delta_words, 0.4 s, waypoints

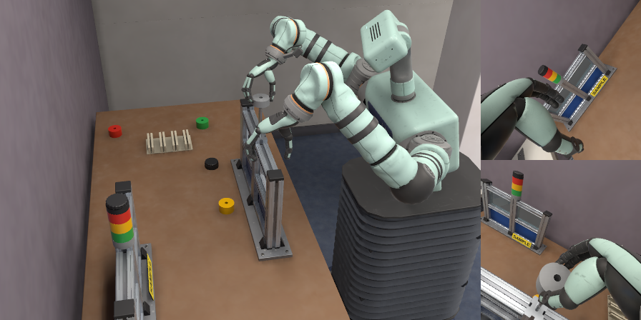R 57 750 1356, 6 92 -39, -98 -1 -17, 42, tips 14 11 104, 18 65 105, 4 65 106. L 66 678 973, 1 100 -6, 100 0 4, 59, tips 10 -4 104, 18 -76 105, 4 -75 105. Base. Camera 1142, 0 58 81, 100 0 0

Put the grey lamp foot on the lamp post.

R left 1 down 56 tipaway 0 close 15t501518497i500491498m500491498 L right 0 close 1t500501500i500501500m500500500 B500500500
